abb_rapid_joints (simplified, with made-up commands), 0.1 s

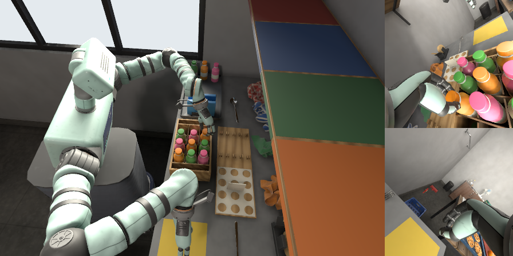R joints 152 94 -137 120 -151 137 -92, 441 -444 941, -2 -13 -99, -14 -98 13, 11, tips 13 27 105, 18 51 105, 3 52 105. L joints 101 51 -65 104 101 -73 46, 548 0 918, 0 -1 -100, -61 80 -1, 21, tips 13 -22 104, 18 -55 105, 3 -56 105. Torso joints 125. Base. Camera 449 -569 1645, 5 63 -77, 100 -6 1
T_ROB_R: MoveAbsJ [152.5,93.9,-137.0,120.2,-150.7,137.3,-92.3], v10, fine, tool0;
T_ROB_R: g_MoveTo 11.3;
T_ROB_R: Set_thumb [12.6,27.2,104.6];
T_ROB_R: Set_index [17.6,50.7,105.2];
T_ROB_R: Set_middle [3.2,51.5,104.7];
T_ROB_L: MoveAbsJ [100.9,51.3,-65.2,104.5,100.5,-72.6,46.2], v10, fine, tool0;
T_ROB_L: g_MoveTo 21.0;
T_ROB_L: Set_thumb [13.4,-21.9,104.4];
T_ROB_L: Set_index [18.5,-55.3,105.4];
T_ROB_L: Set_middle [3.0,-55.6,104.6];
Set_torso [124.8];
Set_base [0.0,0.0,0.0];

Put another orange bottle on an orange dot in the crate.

T_ROB_R: g_MoveTo 10.6;
T_ROB_R: Set_thumb [12.4,27.3,104.6];
T_ROB_R: Set_index [17.3,51.1,104.6];
T_ROB_L: MoveAbsJ [100.2,51.2,-65.4,104.6,99.5,-72.1,46.2], v60, fine, tool0;
T_ROB_L: g_MoveTo 6.1;
T_ROB_L: Set_thumb [15.2,-41.0,98.4];
T_ROB_L: Set_index [17.2,-41.1,100.6];
T_ROB_L: Set_middle [3.3,-51.1,102.9];
